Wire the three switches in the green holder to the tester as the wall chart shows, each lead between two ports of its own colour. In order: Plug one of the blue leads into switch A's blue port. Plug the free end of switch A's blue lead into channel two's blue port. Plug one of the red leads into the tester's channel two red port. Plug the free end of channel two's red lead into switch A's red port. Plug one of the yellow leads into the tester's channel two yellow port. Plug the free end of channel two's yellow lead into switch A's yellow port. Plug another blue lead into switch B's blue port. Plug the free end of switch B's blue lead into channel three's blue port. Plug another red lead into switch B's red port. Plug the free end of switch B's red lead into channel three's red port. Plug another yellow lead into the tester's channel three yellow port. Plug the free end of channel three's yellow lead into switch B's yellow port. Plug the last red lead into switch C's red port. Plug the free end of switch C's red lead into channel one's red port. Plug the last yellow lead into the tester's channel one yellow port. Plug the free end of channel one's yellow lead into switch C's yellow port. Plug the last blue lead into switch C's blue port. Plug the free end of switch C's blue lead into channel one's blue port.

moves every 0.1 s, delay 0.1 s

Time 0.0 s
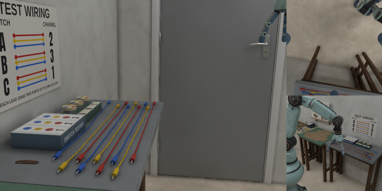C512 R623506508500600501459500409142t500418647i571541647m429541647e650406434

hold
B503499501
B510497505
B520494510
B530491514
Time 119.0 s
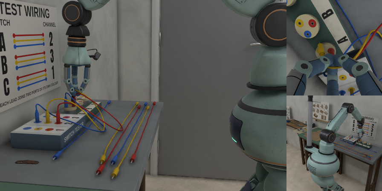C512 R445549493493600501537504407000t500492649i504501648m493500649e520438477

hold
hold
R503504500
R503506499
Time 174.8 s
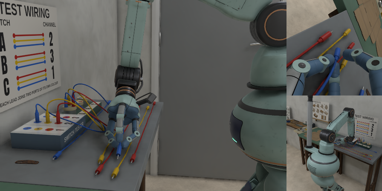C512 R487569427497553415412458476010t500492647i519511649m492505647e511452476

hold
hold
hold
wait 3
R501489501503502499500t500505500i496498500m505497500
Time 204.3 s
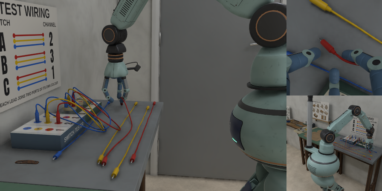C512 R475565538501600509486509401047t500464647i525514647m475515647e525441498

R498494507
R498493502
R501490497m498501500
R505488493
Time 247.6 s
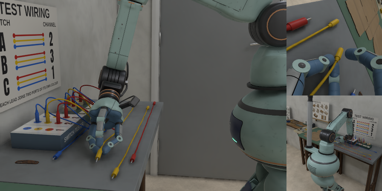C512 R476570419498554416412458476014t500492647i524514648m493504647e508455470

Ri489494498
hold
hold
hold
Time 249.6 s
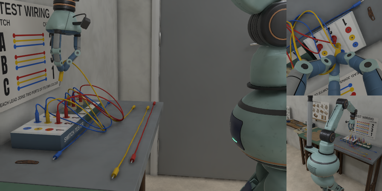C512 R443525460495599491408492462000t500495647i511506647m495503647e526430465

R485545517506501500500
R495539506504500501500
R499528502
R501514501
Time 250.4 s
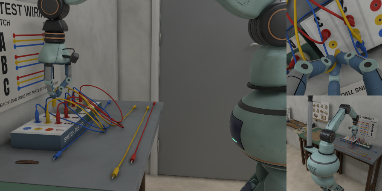C512 R435546470495600502407496462000t500495647i511506647m496503647e515443466

R504506505
R506512509
R505512507
R502508503
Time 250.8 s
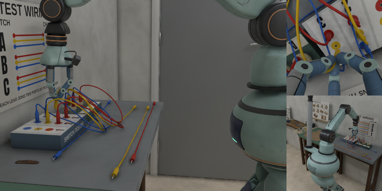C512 R436548471495600502407496462000t500495647i511505647m496503647e515443467

hold
R500501500
hold
hold
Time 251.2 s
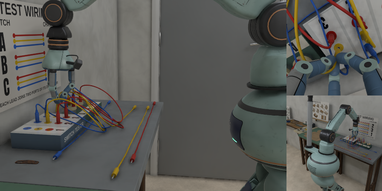C512 R437550472495600501407496462000t500495647i511505647m496503647e514444467

hold
R500502500
R499503501
R499504501
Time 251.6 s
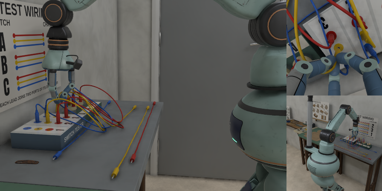C512 R437551472495600502407496462000t500495647i511505647m496503647e514444467

R499504500
R499503500
R499503500
R499504500
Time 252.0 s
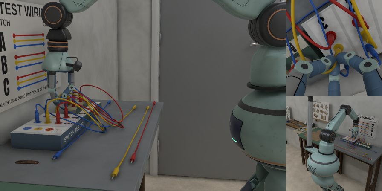C512 R436552472495600501407496462000t500495647i511505647m496503647e514445467

R498505499
R497506498
R497506498
R497507499
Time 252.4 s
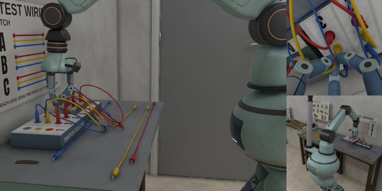C512 R435553472495600501407496462000t500495647i511505647m496503647e513446467

R498509499
R499511499
R500513500
R500512500
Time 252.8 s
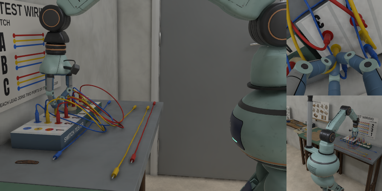C512 R435554472495600501407496462000t500495646i511505647m496503647e512447467

hold
hold
R499501500500500500500
hold
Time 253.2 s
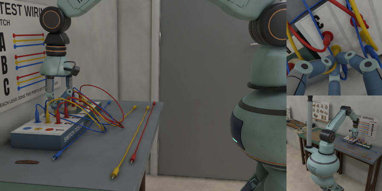C512 R435555472495600501407496462000t500495646i512505647m496503646e512448467

hold
hold
R500500500
hold
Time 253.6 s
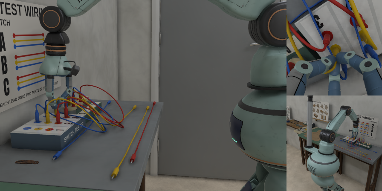C512 R434554472495600501407495462000t500495646i512505647m496503647e512447467

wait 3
R500504500t500511493i482491489m515491489
R500508500500500499500t500500497i492497495m503498495
R500510500t500489500i502503499m490505500
Rt500486501i505505500m487508501
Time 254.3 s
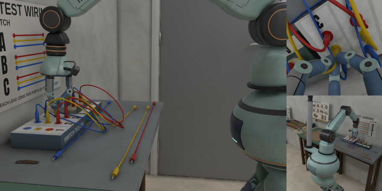C512 R435555472495600501407496462000t500494646i512505647m496502646e512448467

Rt500485502i506505501m486509502
Rt500489501i506505501m488508501
Rt500493500i503502501m491506501
Ri501500500
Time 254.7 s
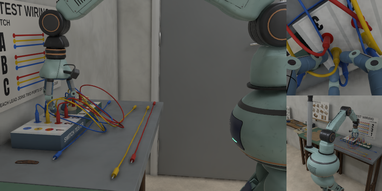C512 R435557472496600501407496463024t500479647i517510647m483509646e511449467

Rt500499500i499499500
R500498500t500501500m499502501
R500495499t500502500m500501501
R500490499t500502500m501500500
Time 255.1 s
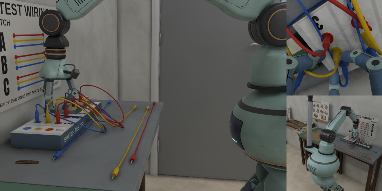C512 R435557472496600501407496462030t500476647i518510647m478512647e511449467

R500481500t500503500m502500500
R500470501500499500500m503499500
R505458505500496500500t500502500m504499500
R512448511501492499500m503498500
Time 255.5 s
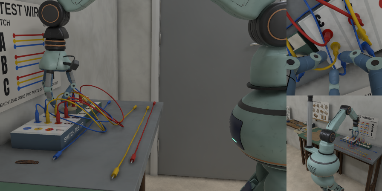C512 R435549472495600501408496462027t500479647i517510647m480512647e514445467

R522453524501486498500
R531467538501480498500
R538484545501478498500
R543496547501477497500
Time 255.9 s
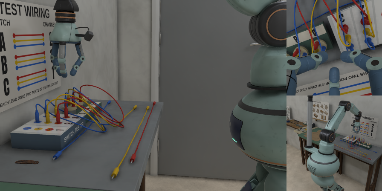C512 R443530482496600502417498444024t500480646i517510647m482510647e524432471

R545503547501477497500
R545507547502479497500
R544511547502480498500
R544514547501480498500
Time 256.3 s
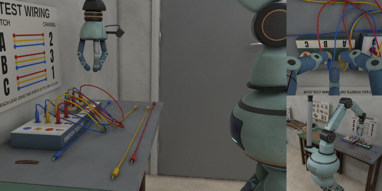C512 R462530502498600502440501420024t500480646i517510647m483510647e535423478

R543518546501481498500
R541522544502482498500
R536532540502484498500
R529543534502487498500
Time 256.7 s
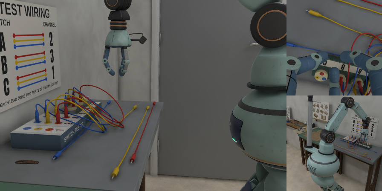C512 R481538522499600503465503406024t500480647i517510647m483510647e540421486

R521548525501490498500
R514547514501494499500
R507538507501497500500
R504527503
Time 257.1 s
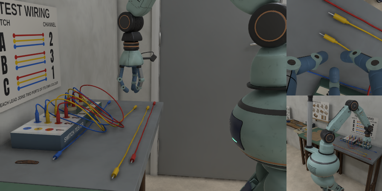C512 R491557533501600504480504402024t500480647i517510647m483510647e535429495

R502515501
R500506500
R500501500
hold
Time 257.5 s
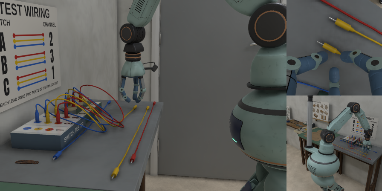C512 R492565534501600505481505402024t500480647i517510647m483510647e533433498

Rt500498500i499500500m501499500
Rt500494499i496498500m504497500
hold
Rt500493500i496497500m505497500
Rt500491501i497498500
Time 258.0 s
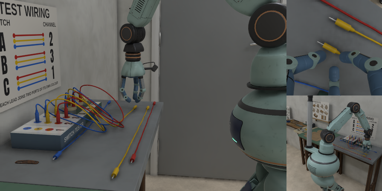C512 R492565534501600505481505402023t500476646i515509647m485508647e533433498

Rt500490501
Rt500490501
Rt500493500
hold
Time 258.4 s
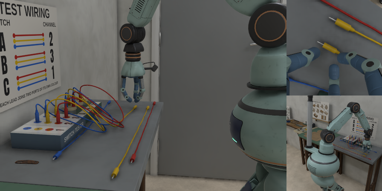C512 R492565534501600505481505402026t500465647i512507647m488507647e533433498

hold
hold
R500502500
R501509498
R501516496
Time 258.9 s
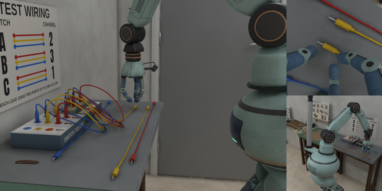C512 R492565534501600505481505402028t500461647i512507647m488506647e532433498

R501517497
R500514499
R499508500
R500504499
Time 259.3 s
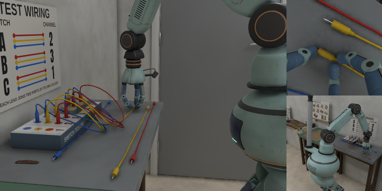C512 R492571533501600505481505402028t500461647i512507647m488506647e530437500

R500502499
hold
Rt500502500
hold
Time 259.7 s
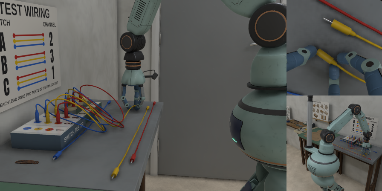C512 R492572533501600505481505402029t500460647i512507647m488506647e529437500

Rt500503500i496498500m504498500
Rt500504499
Ri496498500m504498500
Ri497498500m504498500
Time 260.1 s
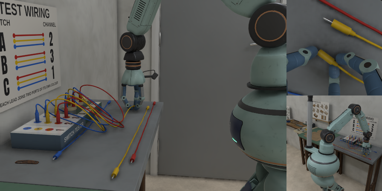C512 R492572533501600505481505402023t500462646i509506647m491505647e529437500

Rt500499500i497498499m505498499
Rt500498501i495497499m506498499
Rt500497501i494496498m506498498
Rt500497501i493496497m505498497
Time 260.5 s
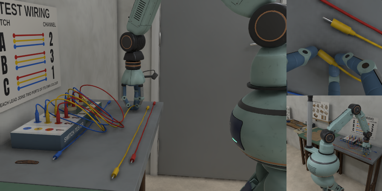C512 R492572533501600505481505402021t500461647i508504647m493504648e529437500

Ri494497496m501500498
Rt500499500i498500498m498501499
Rt500501500i500501500
Rt500502499i501501501m500501500
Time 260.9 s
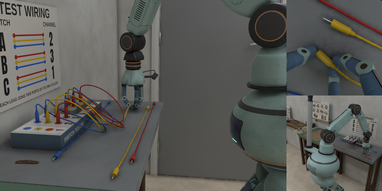C512 R492572533501600505481505402021t500459647i505503646m493504646e529437500

Rt500504498i501501500
Rt500505498m501500500
R500501500
R501500500505500499500t500503500
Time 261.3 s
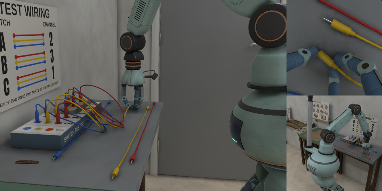C512 R492572533501600505481505402020t500463645i507504646m492504647e529437500

R501499499515500497500t500500501m502499500
R500498497522500495500t500498502
R498498495524500495500t500496502m503499500
R498497496525500495500t500497501m501499500
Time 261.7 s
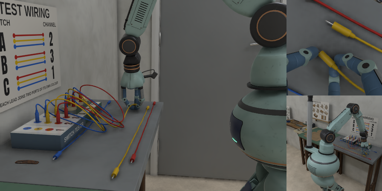C512 R493572533506596527482528406020t500463646i507504646m493504647e527436494

R498497497527500495500m500500499
R498498498530499495500
R498499498532499495500
R498500497533500495500
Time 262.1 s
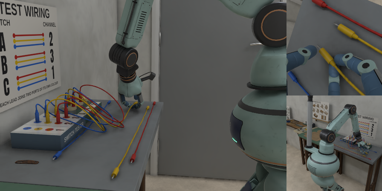C512 R492570532513577562486564424021t500460647i507504646m493504646e519441484

R498500497529500495500
R499499498517500497500
hold
hold
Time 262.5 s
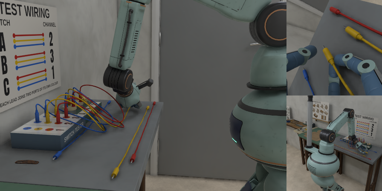C512 R492569532516553583490585448022t500460647i507504646m493504646e510454475

hold
hold
Rt500515500
Rt500512502
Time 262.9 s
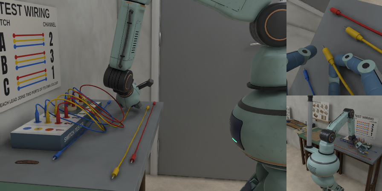C512 R492569532516552584490585449021t500461647i507504646m493504646e509454475

Rt500512501
Rt500514499
Rt500514498
hold
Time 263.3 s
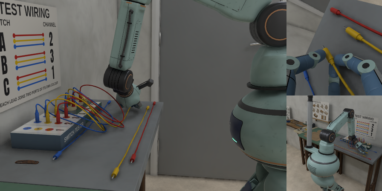C512 R492569532516552584490585449009t500479648i507504646m493504646e509454475

Rt500509498
Rt500509498i499498500m501499500
Rt500510497i499497500
Ri498495500m502498500
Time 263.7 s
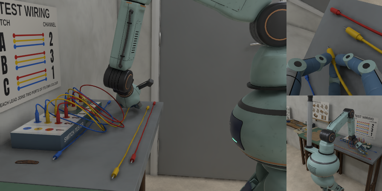C512 R492569532516552584490585449005t500488647i508506647m492505647e509454475

Rt500505497i496493498m503497499
Rt500500499i494493497m504496499
Rt500501500i494497497m504497498
R500499499t500507497i487494492m511494493
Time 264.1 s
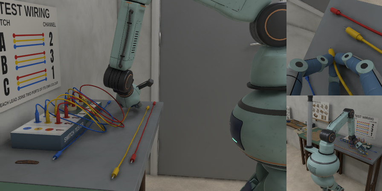C512 R492569532516552584490585449003t500489646i509504648m493503648e509454475

R499497499t500513494i481490487m517491488
Rt500515492i479488485m519490486
R500499500t500510495i485491490m513493491
Rt500510495
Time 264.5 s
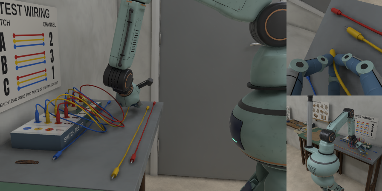C512 R492568532516552584490585449001t500490646i507505648m494503647e510453475

hold
R500498500499499500500
R500488500497498500500
R501476501494497500500
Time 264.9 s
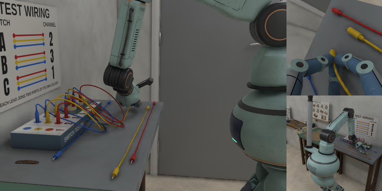C512 R492567532515553583491585448001t500490646i507505648m494503647e510453475

R499464500490495499500
R495455499486492499500t500511495i484490490m514492491
R489445496481490499500t500512493i483489488m516491489
R483439495476488498500t500514493i481488487m518490488
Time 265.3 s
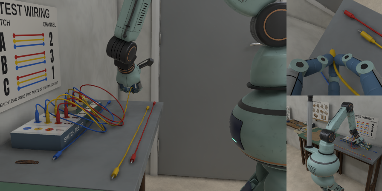C512 R490551531508567574497575433001t500490646i507505648m494503647e521436476

R476441492474487498500t500514492i480488486m518490487
R468447490474486498500
R456460487474486499500
R446472483475486499500
